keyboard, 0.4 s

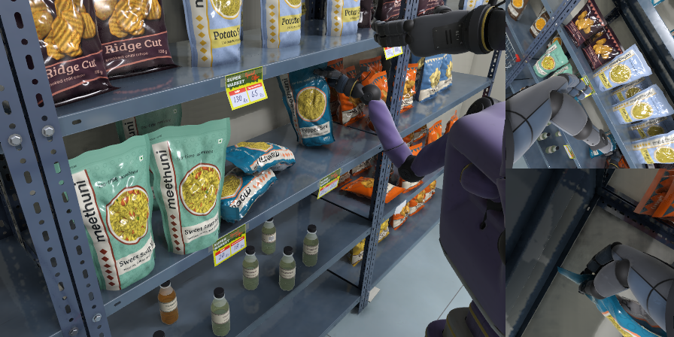R 220 351 1406, -95 -27 -14, -14 -2 99, 0, tips 17 27 107, 26 40 104, 7 40 104. L 258 95 703, -5 2 100, 95 -31 5, 83, tips 17 11 104, 26 -92 107, 7 -92 107. Camera 1547, 0 46 89, 100 1 0

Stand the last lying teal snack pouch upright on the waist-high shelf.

R> d32 f11 s17 i2 j4
